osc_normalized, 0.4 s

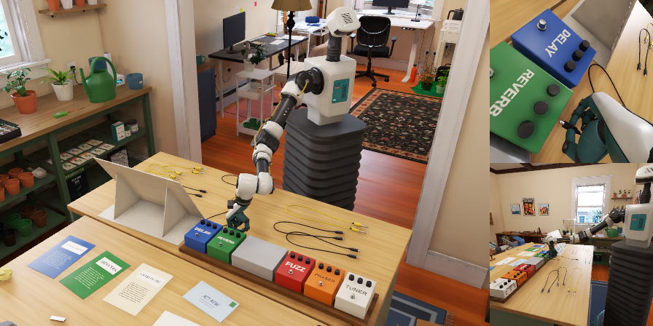R 371 -644 33, 34 24 -91, -77 -48 -42, 0, tips 18 35 106, 19 56 108, 6 45 63, -10 43 56, -22 42 51. Base. Camera 1550 -1187 1051, -79 37 -48, 43 90 0

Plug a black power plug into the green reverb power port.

[0.003, -0.004, -0.003, 0.006, -0.003, -0.017, 1.00, 0.000, 0.000, 0.000, 0.000, 0.000, 0.000, 0.000, 0.000, 0.000, 0.000, 0.000, 0.000, 0.000, 0.000, 0.000, 0.000, 0.000, 0.000]
